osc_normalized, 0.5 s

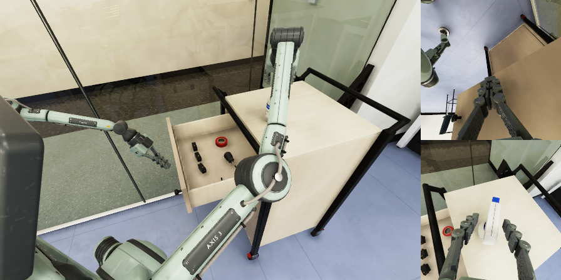R 857 -256 1091, 66 11 -74, 16 -99 0, 58. L 546 107 771, 15 -58 -80, 97 25 0, 0. Camera 168 -368 1404, 64 39 -66, 47 -88 -6

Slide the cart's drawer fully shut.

[-0.233, -0.033, 0.241, 0.000, 0.000, 0.000, -0.01, 0.270, -0.266, 0.004, -0.073, -0.015, 0.053, 1.00]
